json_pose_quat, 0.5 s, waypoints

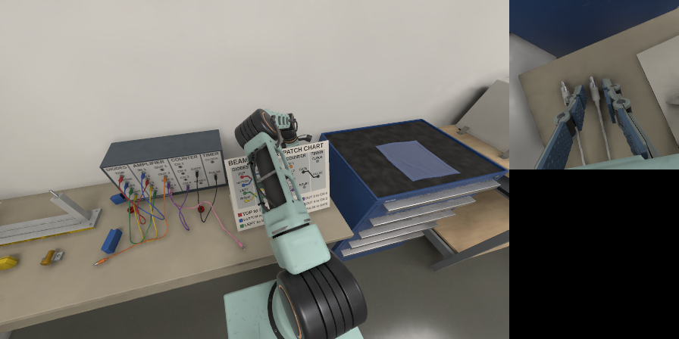R 621 -283 26, -5 -36 -93, -99 14 0, 28. Base. Head -14 46. Camera -1 115 706, 67 -17 -72, -25 -97 0
{"arm": {"position": [0.621, -0.283, 0.026], "rotation": [0.137, 0.645, -0.742, 0.121], "gripper": 0.028}, "base": [0.000, 0.000, 0.000], "head": [-0.248, 0.800]}

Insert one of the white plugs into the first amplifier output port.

{"arm": {"position": [0.621, -0.279, 0.024], "rotation": [0.137, 0.645, -0.742, 0.122]}, "head": [-0.248, 0.799]}
